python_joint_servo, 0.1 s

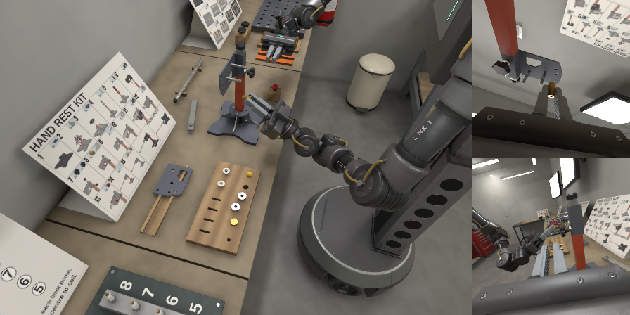R joints 60 32 -100 82 11 39 -118, 537 -11 226, 2 100 0, 100 -2 0, 10. L joints 15 22 -68 84 73 17 -148, 542 196 213, 86 -5 50, 8 100 -5, 12. Torso joints 875. Base. Camera 364 856 771, 20 -61 -77, -95 -33 1
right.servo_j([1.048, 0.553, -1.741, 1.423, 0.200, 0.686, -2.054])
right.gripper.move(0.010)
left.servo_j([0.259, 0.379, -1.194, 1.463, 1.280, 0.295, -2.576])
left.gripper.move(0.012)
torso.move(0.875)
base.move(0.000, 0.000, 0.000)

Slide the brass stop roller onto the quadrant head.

right.servo_j([1.047, 0.552, -1.742, 1.422, 0.201, 0.686, -2.055])
left.servo_j([0.239, 0.229, -1.073, 1.351, 1.305, 0.455, -2.554])
left.gripper.move(0.008)
